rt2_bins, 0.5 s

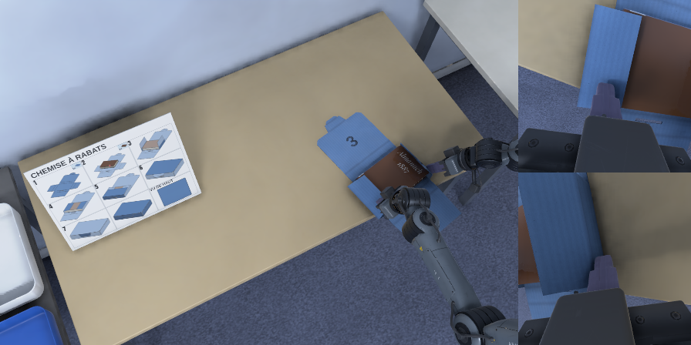R 467 -208 33, 51 18 -84, -22 -92 -33, 0. L 520 -4 50, 35 -16 -92, -18 -98 10, 0. Base. Camera 430 686 1520, 27 -33 -90, -77 -64 0

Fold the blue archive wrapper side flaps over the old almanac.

0 128 128 128 128 128 128 255 127 119 127 139 125 127 255 128 128 128
